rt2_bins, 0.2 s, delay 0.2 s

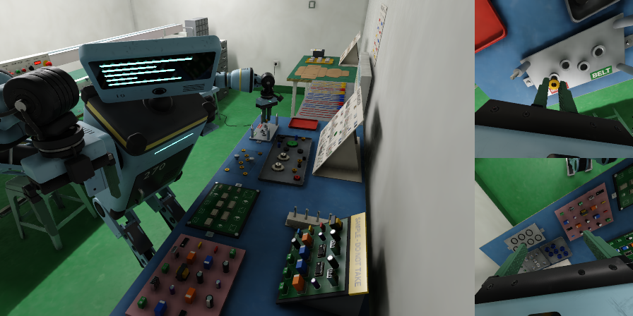R 378 -395 345, 0 0 -100, 0 100 0, 110. L 103 712 60, 0 0 -100, -35 -94 0, 20. Base. Camera 843 -562 682, -51 69 -51, 81 58 -2

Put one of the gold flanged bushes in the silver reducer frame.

0 128 128 128 128 128 128 0 128 128 124 128 128 128 255 128 128 128
